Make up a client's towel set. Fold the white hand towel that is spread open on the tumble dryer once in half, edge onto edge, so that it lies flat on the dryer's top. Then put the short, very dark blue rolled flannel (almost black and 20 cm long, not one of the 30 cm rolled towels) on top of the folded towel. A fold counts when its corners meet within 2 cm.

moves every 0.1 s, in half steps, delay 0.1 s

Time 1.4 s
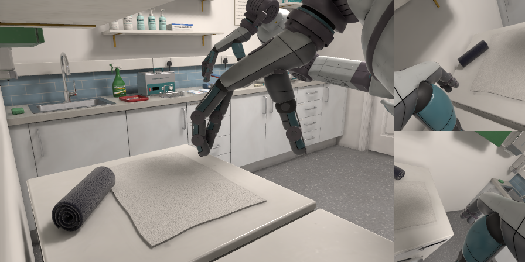C515 R525519506501600500402501520119t521486652i530630654m506630655e620514579 L520532358500600500598500480119t522514652i530370654m506370654e590535263

hold
Le503494497
Le510482493
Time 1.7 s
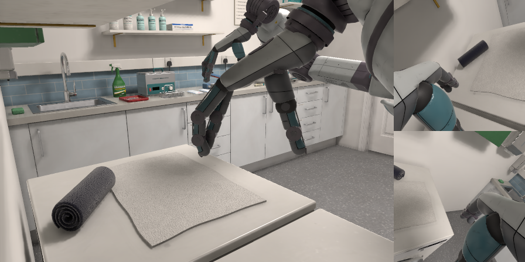C515 R525519506501600500402501520119t521486652i530630654m506630655e620514579 L520532358500600500598500480119t522514652i530370654m506370654e590535263

Le517474488
Le516472490
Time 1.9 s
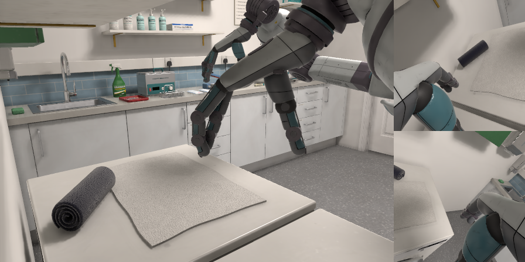C515 R525519506501600500402501520119t521486652i530630654m506630655e620514579 L520532358500600500598500480119t522514652i530370654m506370654e591534263

Le516476490
Le516478490
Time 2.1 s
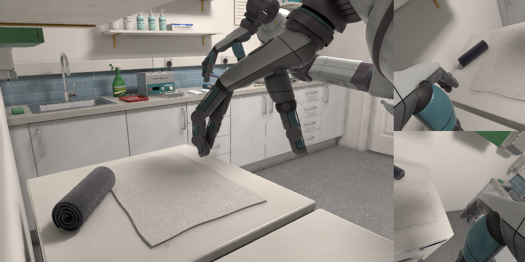C515 R525519506501600500402501520119t521486652i530630654m506630655e620515579 L520532358500600500598500480119t522514652i530370654m506370654e592531262

Le515476492
Le511480494
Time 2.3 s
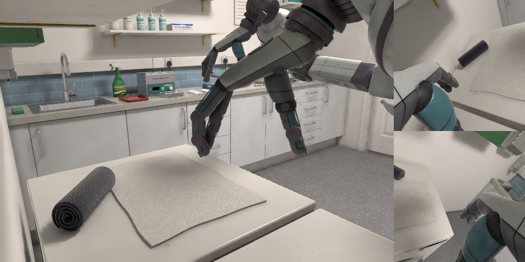C515 R525519506501600500402501520119t521486652i530630654m506630655e620514579 L520532358500600500598500480119t522514652i530370654m506370654e593528261

Le511478494
hold
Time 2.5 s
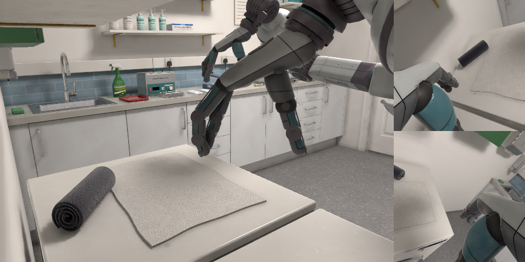C515 R525519506501600500402501520119t521486652i530630654m506630655e620514579 L520532358500600500598500480119t522514652i530370654m506370654e595526260

Le509484495
Le511480494
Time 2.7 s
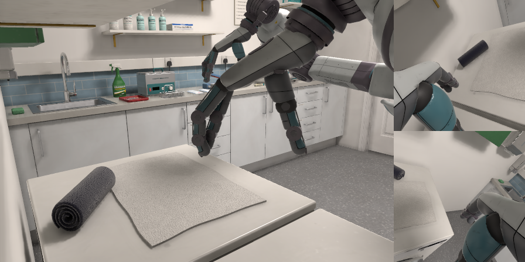C515 R525519506501600500402501520119t521486652i530630654m506630655e620514579 L520532358500600500598500480119t522514652i530370654m506370654e596524260

hold
Re499500502 Le509484495
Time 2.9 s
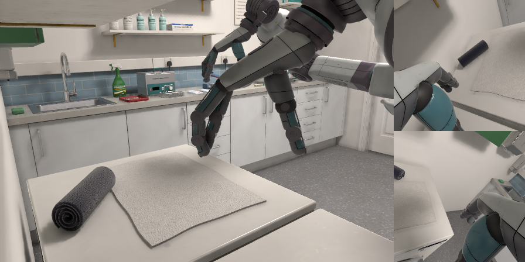C515 R525519506501600500402501520119t521486652i530630654m506630655e620514579 L520531358500600500598500481119t522514652i530370654m506370654e597522259

hold
Re499500502 Le511484496
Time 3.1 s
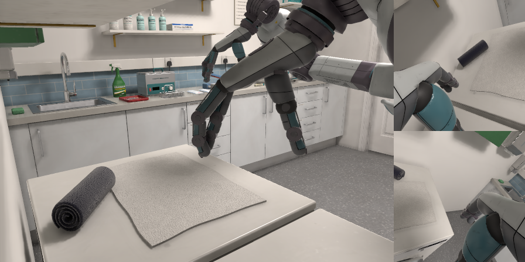C515 R525519506501600500402501520119t521486652i530630654m506630655e620514579 L520532358500600500598500481119t522514652i530370654m506370654e598521259

hold
Le510486498
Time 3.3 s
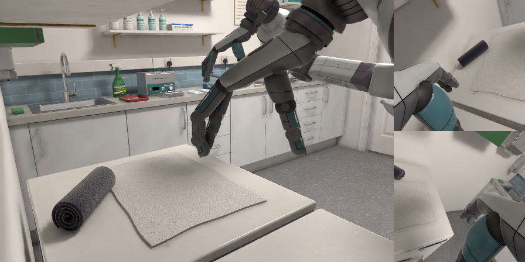C515 R525519506501600500402501520119t521486652i530630654m506630655e620514579 L520532358500600500598500480119t522514652i530370654m506370654e598519259

hold
L500500500
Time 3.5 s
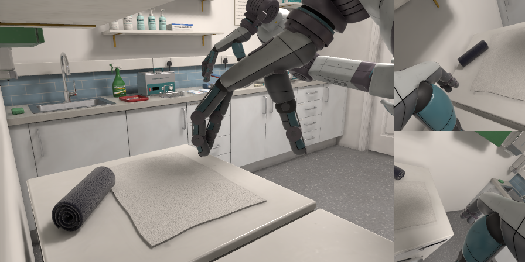C515 R525519506501600500402501520119t521486652i530630654m506630655e620514579 L520532358500600500598500480119t522514652i530370654m506370654e599518258

hold
hold
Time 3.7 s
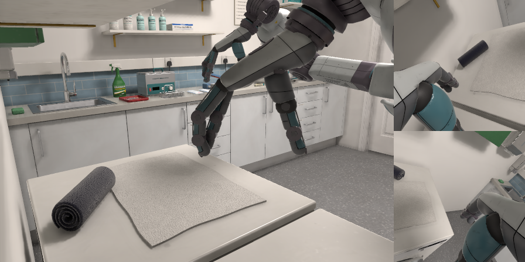C515 R525519506501600500402501520119t521486652i530630654m506630655e620514579 L520532358500600500598500480119t522514652i530370654m506370654e599517258

hold
R504502506481504498500t500502501i500498501m500498500 L491508505500494500500t500498501i500502501m500502500
R505508513459506494500t500505501i500494501m500494500 L480516510500488500500t500495501i500506501m500506500
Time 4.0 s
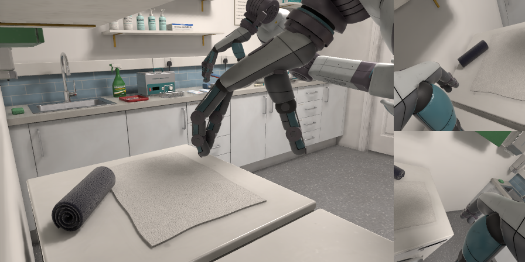C515 R525519506501600500402501520119t521486652i530630654m506630655e620514579 L520532358500600500598500480119t522514652i530370654m506370654e599517258

R504516524438512491500t500509501i500491501m500491500 L473522516500484500500t500491501i500509501m500509500
R503522526426516488500t500510501i500490500m500489500 L469526519500482500500t500490501i500510500m500511500
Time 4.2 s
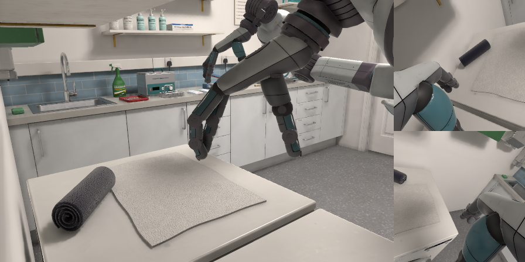C515 R526519506502599486403505522118t521489653i530627654m506628654e624517581 L518533359500600500599500485118t522511653i530373654m506372654e597517259

R502524523415522483500t500511500i500491500m500489500 L470528517500480500500t500489500i500509500m500511500
R502524521408526479500t500505500i500496500m500495500 L470526517500480500500t500495500i500504500m500505500e463494523
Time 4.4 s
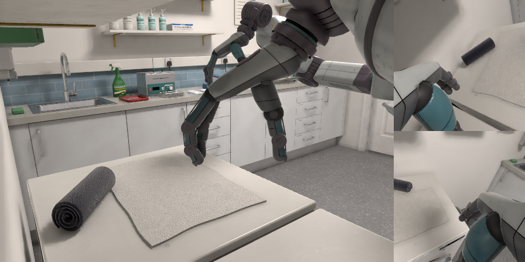C515 R527521508505592461404516525105t521495653i530620655m506621654e631522584 L514536361500600500600500491105t522505653i530380655m506379654e594517261

R500526520407530477500t500504500i500497500m500496500 L470526517499480502500t499496500i500504500m500504500e467490520
R497528516407534477500t500502500i500498500 L470526517497480501500t500497500
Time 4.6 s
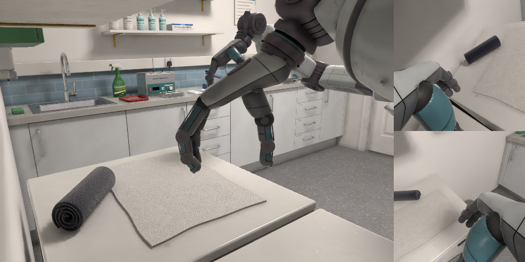C515 R527523508507574433409531526094t522501653i530615655m506615654e639528586 L511539362500600501600500499094t522499653i530385655m506385654e590517263

R493528510408536475500t500507501i500495500m500497500e590530515 L469526514498480499500t500493501i500505500m500503500
R491528505411536474500t499500500i500501500m500499500 L468528516500480500500t500501500i500499500m500501500
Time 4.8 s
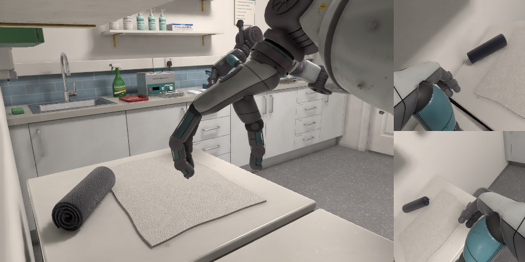C515 R526525509503548412415547523092t522502653i530614655m506614654e648533588 L508542364500600500600500507092t521498653i530386655m506386654e586516266

R487528500413538473500t500499500i500501500 L468528516499480502500t500501500i500499500
R486528498414538471500i500501500 L468526516499480502500
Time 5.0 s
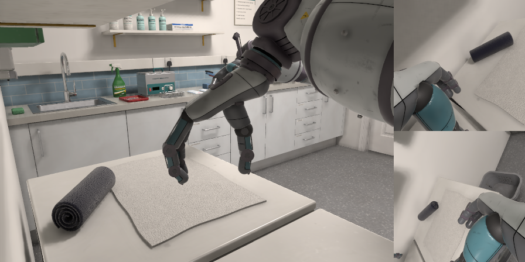C515 R525526509494517402423562516087t521505654i530612655m506613654e656535589 L505545366501600500599499514087t522495654i530388655m506387654e582516268

R484526492414538467500 L470524517500482500500
R479526488416536463500 L470526517500482500500
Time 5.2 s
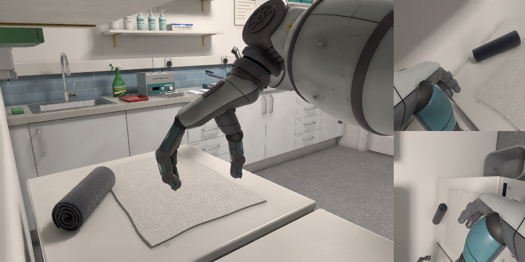C515 R523528509481488403431573505090t521503654i530614655m506613654e662537590 L501547368500600500598500522090t522497654i530387655m506387654e578516271

R476524485417534460500 L469528514499480502500
R473522483420532459500e503514499 L468530516499480502500
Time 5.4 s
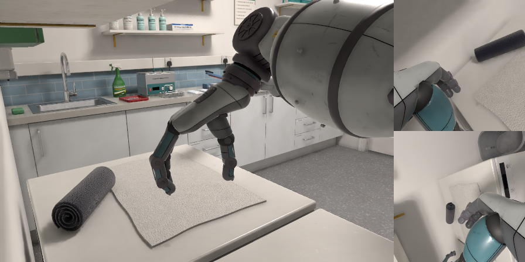C515 R521529508469469410439579494090t521503654i530613655m506613654e665539590 L499549369500600501596499526090t522497654i530387655m506387654e574517274

R473518481422530455500 L465530519500480500500e463498533
R471514478425526452500 L462534520498480499500
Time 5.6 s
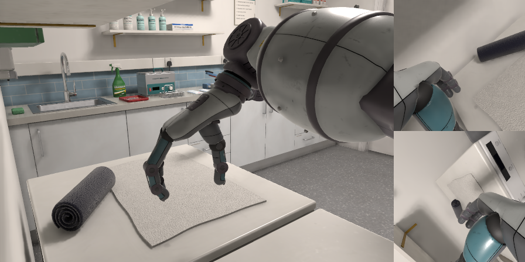C515 R516531507449447432452583471090t521502654i530613655m506613654e665541590 L494553371500600501593500536090t522497654i530387655m506387654e570518277

R462516473430520452500 L457536522497482501500
R451516468433516454500 L456542524499484502500
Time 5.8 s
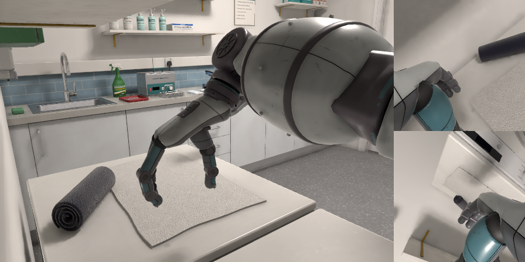C515 R513532506433441454462580453090t521502654i530613655m506613654e663542589 L490556373500600500590499543090t522497654i530387655m506387654e566517281

R443516467439516456500 L460538519500488500500
R440518463444516459500 L471528515500490500500
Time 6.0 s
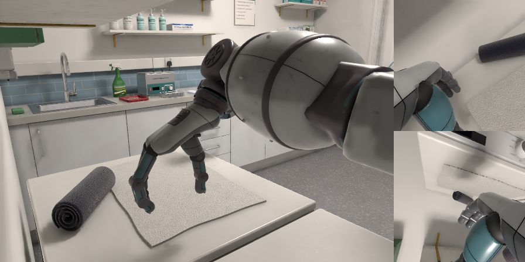C515 R507533504421445474472571435090t521502654i530613655m506613654e657542589 L485561376500600500588500548090t522497654i530387655m506387654e561519286

R438518462448516460500 L485514508
R436518462450518459500
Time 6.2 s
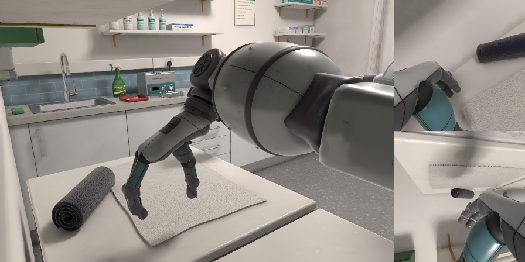C515 R500536501412453490477560423090t521502654i530613655m506613654e649541588 L482564378501600500586499551090t522497654i530387655m506387654e558520289

R434516461452520460500
R433516460453522458500
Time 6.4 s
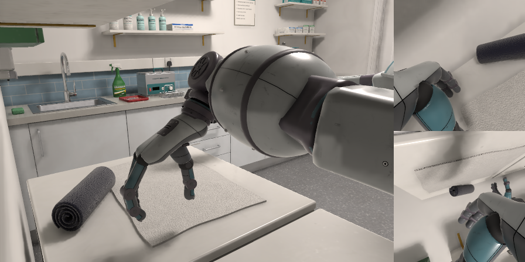C515 R494538498407462500480550416090t521502654i530613655m506613654e639540586 L481565378501600500585499552090t522497654i530387655m506387654e558520289

R433516460456524457500
R430514461458526456500
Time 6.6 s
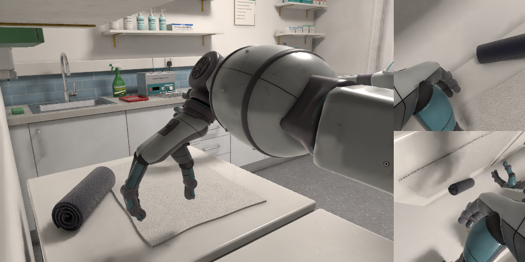C515 R485541494403482516479534409090t521502654i530613655m506613654e629539582 L482565378500600500585500552090t522497654i530387655m506387654e558520289

R430512461461528456500
R430512461462528454500
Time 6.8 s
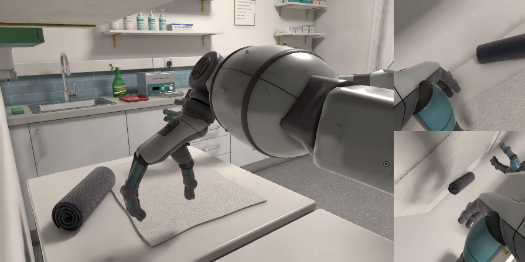C515 R480543491403496524476526407090t521502654i530613655m506613654e618537578 L481565378500600500585500552090t522497654i530387655m506387654e558520289

R430514461462528454500
R429514463462530454500
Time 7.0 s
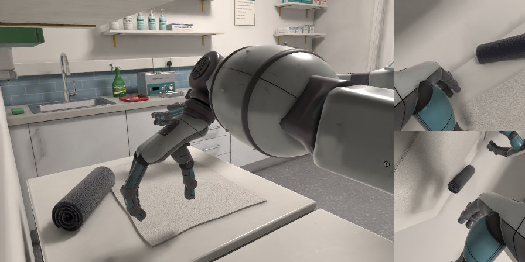C515 R470546486409521535468515407090t521502654i530613655m506613654e607534572 L482565378500600500585500552090t522497654i530387655m506387654e558520289

R431514464461530456500
R431514464459528455500
